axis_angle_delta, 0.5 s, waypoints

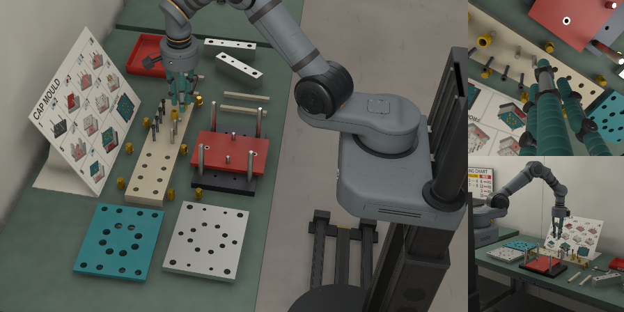R 588 -193 185, -1 0 -100, -97 22 1, 28. Base. Camera 278 1133 1304, 8 -71 -70, -99 -15 4

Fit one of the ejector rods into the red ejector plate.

position: 2.9 0.1 -6.0; rotation: 0.01 -0.40 -0.92 1.9
base: 0.0 0.0 0.0
